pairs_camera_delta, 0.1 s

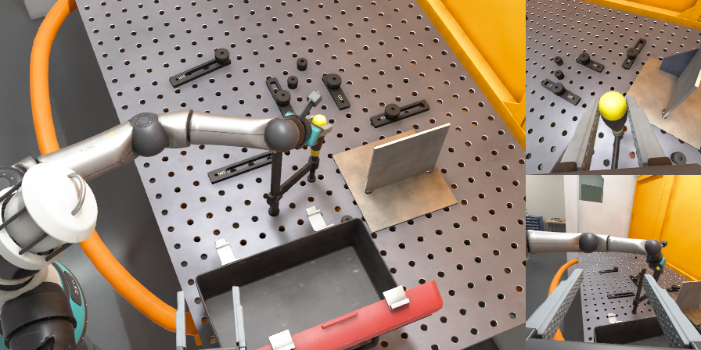R -91 204 1202, -9 -80 59, 100 -8 4, 80. L 129 -116 1633, 40 -16 90, 83 48 -29, 33. Camera 2441, 0 -53 -85

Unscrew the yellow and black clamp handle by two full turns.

R: position x=+0 y=+0 z=+0 | L: position x=+1 y=-1 z=-1 rotation rx=+0.4 ry=-3.0 rz=-5.1 grip=+17
